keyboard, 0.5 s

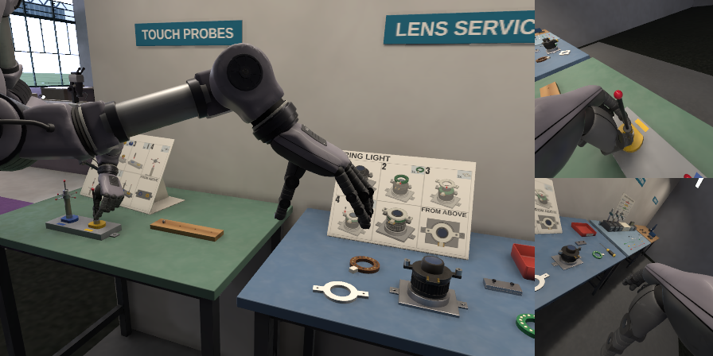R 82 195 499, 6 100 5, 99 -5 -10, 96, tips 15 -12 123, 26 105 124, 5 106 125, -16 106 122, -40 102 103. L -549 458 1114, -35 91 -23, -73 -11 68, 2, tips 14 -34 124, 22 -59 125, 5 -44 65, -12 -41 57, -27 -38 53. Base. Camera 1399, 1 28 96, 100 -2 0

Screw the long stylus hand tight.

L> d1 r1 s3 e32 x2 thumb 0 3 1 index 1 -3 1 middle 0 -1 -1 ring 0 -1 -1 little 0 -1 -1
